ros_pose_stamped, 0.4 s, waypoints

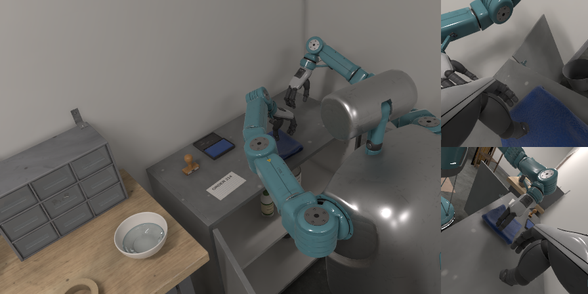R 656 -290 906, 0 0 -100, 9 100 0, 48, tips 15 15 124, 21 78 126, 4 79 125. L 601 -146 849, 2 2 -100, 12 99 2, 48, tips 15 -16 124, 21 -78 125, 4 -79 125. Camera -230 709 1735, 66 -44 -61, -63 -77 -12
right_pose: {position: {x: 0.6563, y: -0.2900, z: 0.9055}, orientation: {x: -0.043, y: -0.999, z: 0.001, w: 0.000}}
right_gripper: {position: 0.0483}
right_thumb: {thumb_x: 0.0151, thumb_y: 0.0151, thumb_z: 0.1242}
right_index: {index_x: 0.0209, index_y: 0.0781, index_z: 0.1256}
right_middle: {middle_x: 0.0042, middle_y: 0.0786, middle_z: 0.1253}
left_pose: {position: {x: 0.6011, y: -0.1457, z: 0.8492}, orientation: {x: 0.062, y: 0.998, z: 0.011, w: 0.009}}
left_gripper: {position: 0.0477}
left_thumb: {thumb_x: 0.0148, thumb_y: -0.0155, thumb_z: 0.1239}
left_index: {index_x: 0.0209, index_y: -0.0779, index_z: 0.1251}
left_middle: {middle_x: 0.0038, middle_y: -0.0785, middle_z: 0.1250}

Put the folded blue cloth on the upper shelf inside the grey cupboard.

right_pose: {position: {x: 0.6565, y: -0.2902, z: 0.9054}, orientation: {x: -0.044, y: -0.999, z: 0.001, w: 0.001}}
right_gripper: {position: 0.0486}
right_thumb: {thumb_x: 0.0150, thumb_y: 0.0143, thumb_z: 0.1249}
right_index: {index_x: 0.0209, index_y: 0.0781, index_z: 0.1257}
right_middle: {middle_x: 0.0042, middle_y: 0.0785, middle_z: 0.1253}
left_pose: {position: {x: 0.5991, y: -0.1478, z: 0.8254}, orientation: {x: 0.066, y: 0.998, z: 0.006, w: 0.013}}
left_gripper: {position: 0.0475}
left_thumb: {thumb_x: 0.0149, thumb_y: -0.0155, thumb_z: 0.1240}
left_index: {index_x: 0.0209, index_y: -0.0780, index_z: 0.1251}
left_middle: {middle_x: 0.0038, middle_y: -0.0786, middle_z: 0.1249}
